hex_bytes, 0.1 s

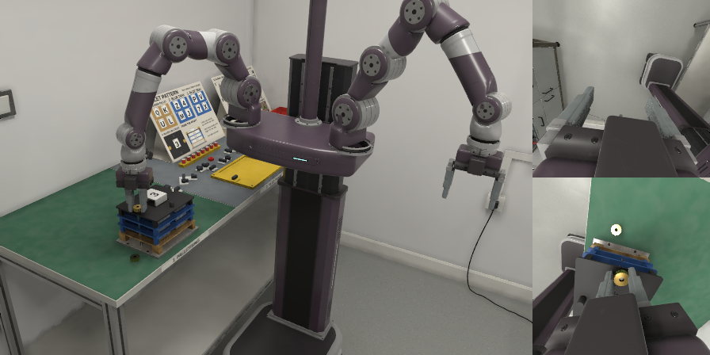R -356 670 1176, 0 100 1, -100 0 4, 26. L 509 494 966, 0 100 0, -88 0 48, 94. Base. Camera 817, 2 43 90, 100 -4 0

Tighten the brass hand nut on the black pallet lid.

8008008008027FE854C7B800800800800800800000800800800
